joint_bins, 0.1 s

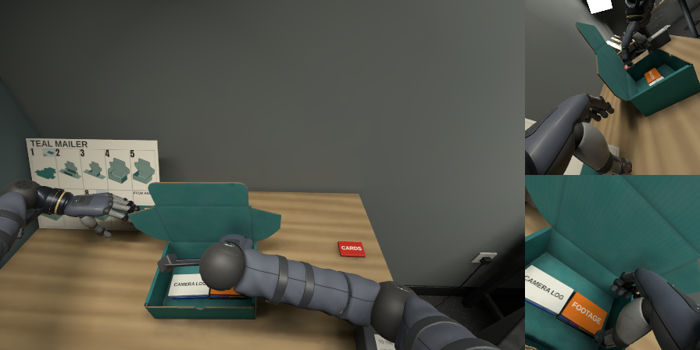R joints 45 3 -74 105 9 -103 75, 440 90 968, 0 0 -100, 100 2 0, 70, tips 15 4 124, 21 89 125, 4 89 125, -13 90 122, -27 91 109. L joints 41 50 -25 50 112 -93 -94, 539 405 984, 7 -37 -93, -18 91 -37, 80, tips 15 1 124, 21 -94 125, 4 -94 125, -12 -95 122, -28 -96 106. Torso joints 800. Base. Camera 135 3 1521, 77 2 -64, 3 -100 0

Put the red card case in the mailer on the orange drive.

127 138 131 139 130 127 126 187 128 128 128 128 128 128 128 128 128 128 128 128 128 128 128 128 128 128 128 128 128 128 214 128 128 128 128 128 128 128 128 128 128 128 128 128 128 128 128 128 128 128
